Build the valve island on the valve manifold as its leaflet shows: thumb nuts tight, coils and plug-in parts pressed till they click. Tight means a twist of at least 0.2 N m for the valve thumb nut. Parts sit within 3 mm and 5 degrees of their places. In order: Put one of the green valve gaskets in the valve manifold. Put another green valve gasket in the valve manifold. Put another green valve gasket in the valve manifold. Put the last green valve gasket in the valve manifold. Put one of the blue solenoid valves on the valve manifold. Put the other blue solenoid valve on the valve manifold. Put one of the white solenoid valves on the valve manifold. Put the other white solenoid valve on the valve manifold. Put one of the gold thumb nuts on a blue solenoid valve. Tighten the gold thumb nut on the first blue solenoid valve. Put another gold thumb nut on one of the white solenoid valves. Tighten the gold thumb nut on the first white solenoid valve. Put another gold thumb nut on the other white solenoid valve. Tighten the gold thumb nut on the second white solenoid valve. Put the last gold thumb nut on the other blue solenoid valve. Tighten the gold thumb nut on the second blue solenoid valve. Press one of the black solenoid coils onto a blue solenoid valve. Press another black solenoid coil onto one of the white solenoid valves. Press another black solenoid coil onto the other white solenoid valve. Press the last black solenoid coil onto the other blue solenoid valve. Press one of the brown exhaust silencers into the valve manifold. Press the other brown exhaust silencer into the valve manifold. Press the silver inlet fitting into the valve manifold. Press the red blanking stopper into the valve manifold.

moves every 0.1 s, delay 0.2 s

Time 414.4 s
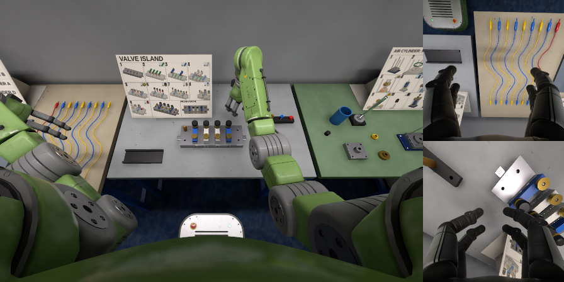C562 R533661375499600501425500434034t518475646i518525647m482524647r482476647e541615300 L355628325500600500400500501126t518574647i518426647m482426647r482574647e412590277 E500562

R563507511501509499500
R559511510501508499500
R548514507501507500500
R536515505501505500500
R521513503
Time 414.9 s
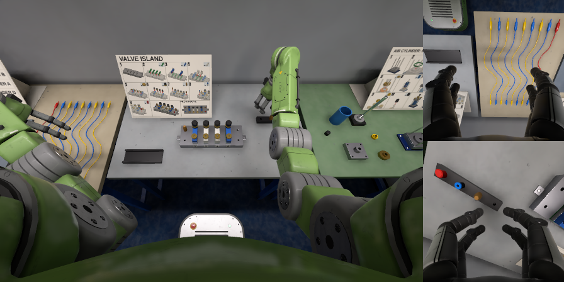C562 R566666381500600501416501446034t518475646i518525647m482524647r482476647e555613305 L355628325500600500400500501126t518574647i518426647m482426647r482574647e411590277 E500562

R508510501501501499500
R502506499
R501503499
R501501499500500500500
hold
